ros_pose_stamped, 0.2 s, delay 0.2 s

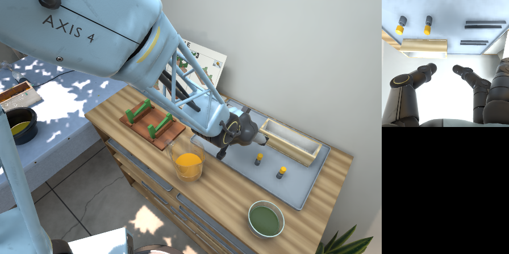R 376 -542 189, 37 -59 -72, 84 53 -1, 36, tips 0 -32 175, 30 121 160, 0 27 177, -30 122 160. Base. Camera -10 -265 756, 62 -13 -78, -25 -97 -4
pose: {position: {x: 0.3764, y: -0.5424, z: 0.1888}, orientation: {x: 0.446, y: 0.812, z: -0.184, w: 0.328}}
gripper: {position: 0.0357}
thumb: {thumb_x: 0.0000, thumb_y: -0.0320, thumb_z: 0.1752}
index: {index_x: 0.0303, index_y: 0.1211, index_z: 0.1602}
middle: {middle_x: 0.0000, middle_y: 0.0271, middle_z: 0.1771}
ring: {ring_x: -0.0303, ring_y: 0.1220, ring_z: 0.1595}
base: {forward: 0.0000, left: 0.0000, turn_left: 0.000}

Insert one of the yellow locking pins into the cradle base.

pose: {position: {x: 0.3554, y: -0.5611, z: 0.1772}, orientation: {x: 0.445, y: 0.766, z: -0.234, w: 0.400}}
gripper: {position: 0.0401}
thumb: {thumb_x: 0.0000, thumb_y: -0.0331, thumb_z: 0.1757}
index: {index_x: 0.0303, index_y: 0.1250, index_z: 0.1565}
middle: {middle_x: 0.0000, middle_y: 0.0308, middle_z: 0.1784}
ring: {ring_x: -0.0303, ring_y: 0.1251, ring_z: 0.1572}
base: {forward: 0.0002, left: 0.0000, turn_left: 0.000}
